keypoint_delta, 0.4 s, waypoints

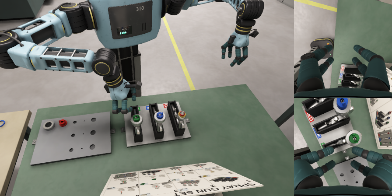R -67 544 411, 29 96 -6, -20 0 -98, 35, tips 19 -26 110, 19 25 109, -19 25 110, -19 -25 110. L 407 499 665, 2 100 -9, 31 -9 -95, 49, tips 19 33 131, 19 -33 131, -19 -33 131, -19 33 131. Base. Camera 715, 1 77 64, 100 -1 0

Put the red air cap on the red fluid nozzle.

R346546507496500513504501503t500499500m500500500r500500500 L500500500501499496498500504t500501500i500499500m500499500r500500500 B500500500
